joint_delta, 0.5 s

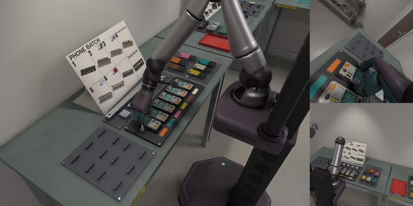R joints -2 35 22 114 50 30 -114, 403 248 21, -1 0 -100, 0 100 0, 39, tips 15 19 124, 24 74 125, 6 74 125, -10 43 56, -22 42 51. Torso joints 681. Camera 5 819 737, 39 -64 -67, -85 -52 0

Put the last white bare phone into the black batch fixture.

R504508505501506492491485t503529492i498485496m500486496r500500500l500500500
